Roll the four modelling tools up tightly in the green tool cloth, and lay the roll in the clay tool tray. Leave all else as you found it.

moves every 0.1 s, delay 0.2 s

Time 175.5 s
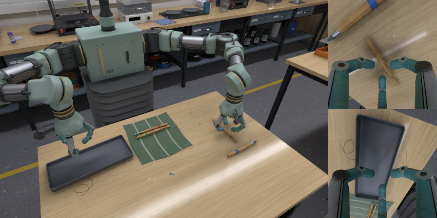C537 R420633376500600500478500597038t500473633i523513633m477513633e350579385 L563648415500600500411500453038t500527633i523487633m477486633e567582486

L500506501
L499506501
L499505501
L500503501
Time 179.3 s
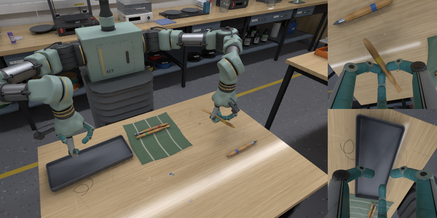C537 R420633376500600500478500597038t500473633i523513633m477513633e350579385 L551636416501600500429500429010t500518633i508494631m492494631e567576485

L462499503500480500500
L462499504500479500500
L461499504500479500500
L461499504500479501500
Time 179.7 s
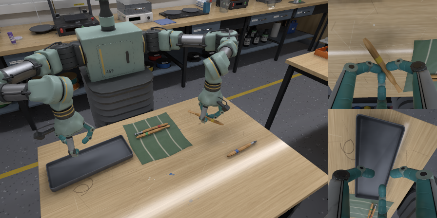C537 R420633376500600500478500597038t500473633i523513633m477513633e350579385 L538636417500600500449500414010t500518633i508494631m492494631e565578482

L461499504500479501500
L461499504500478501500
L461498504500478500500
L461498504500478500500
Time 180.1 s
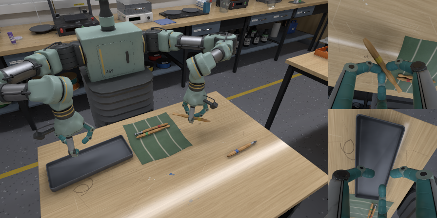C537 R420633376500600500478500597038t500473633i523513633m477513633e350579385 L523636418500600500475500403010t500518633i508494631m492494631e563580476

L462499504500479500500
L462499504500479500500
L463499504500480501500e484513476
L464499505500480501500
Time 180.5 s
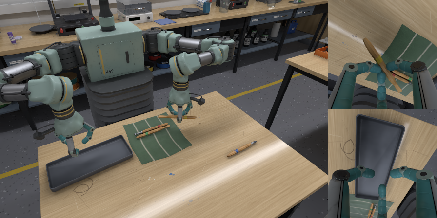C537 R420633376500600500478500597038t500473633i523513633m477513633e350579385 L509636419500600500503500400010t500518633i508494631m492494631e558583467

L466498504500481500500
L467499504500481500500
L468499503500483500500
L470500503500486500500
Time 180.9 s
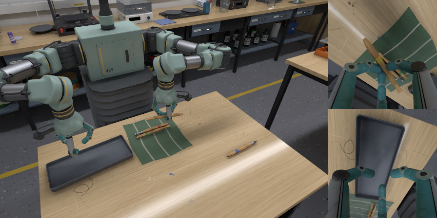C537 R420633376500600500478500597038t500473633i523513633m477513633e350578385 L495636420500600500528500404010t500518633i508494631m492494631e551586459

L474503504500490500500
L479509504
L486514503
L493516502
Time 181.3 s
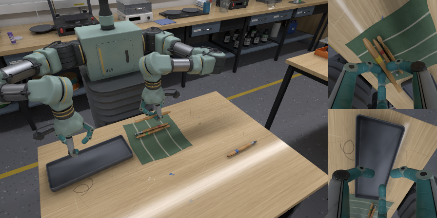C537 R420633376500600500478500597038t500473633i523513633m477513633e350578385 L484636421501600500544500410010t500518633i508494631m492494631e545590452

L499513501
L501507501
hold
hold
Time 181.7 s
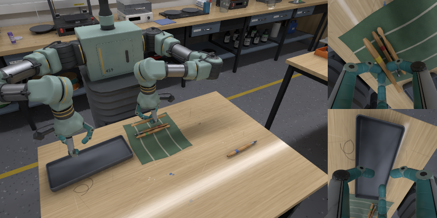C537 R420633376500600500478500597038t500473633i523513633m477513633e350578385 L481642421500600500544500410010t500518633i508494631m492494631e544593451

hold
hold
hold
L501499502
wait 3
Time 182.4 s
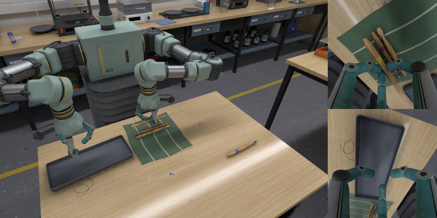C537 R420633376500600500478500597038t500473633i523513633m477513633e350578385 L482643421500600500544500410010t500518633i508494631m492494631e544593451

L500501501
L500503502
L500504502
L500505502
L500506502
L500506502
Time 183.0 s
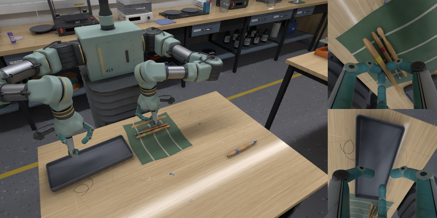C537 R420633376500600500478500597038t500473633i523513633m477513633e350578385 L482644422500600500544500410010t500518633i508494631m492494631e544595452

L500506502
L500506502
L500505502
L500504502
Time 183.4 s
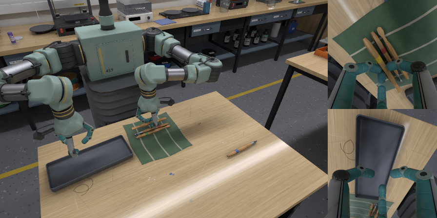C537 R420633376500600500478500597038t500473633i523513633m477513633e350578385 L481647422500600500544500410009t500518633i508494631m492494631e544597452

hold
hold
L501499501
hold
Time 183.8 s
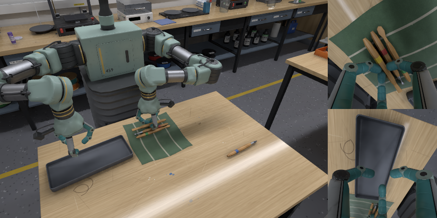C537 R420633376500600500478500597038t500473633i523513633m477513633e350578385 L481648422500600500544500410009t500518633i508494631m492494631e544598452

hold
Lt500498498i499501499m500501499
Lt500499500i499500500m501500500
Lt500502500i501499500m499499500
Lt500503500i503499500m497499500
Lt500504500i504498500m496498500
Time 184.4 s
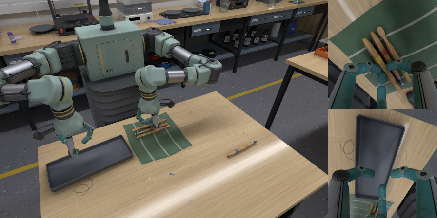C537 R420633376500600500478500597038t500473633i523513633m477513633e350578385 L482649422500600500544500410011t500519633i508493631m492493632e544598452

Lt500507500i510495501m490495501
Lt500507500i512494501m487494501
Lt500504499i511496501
hold
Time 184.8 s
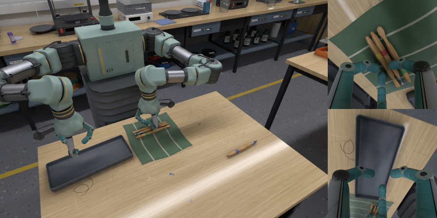C537 R420633376500600500478500597038t500473633i523513633m477513633e350578385 L482648422500600500544500410028t500526633i516489632m484489632e544598452

Li503499501
hold
Lm499500500
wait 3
L500491501
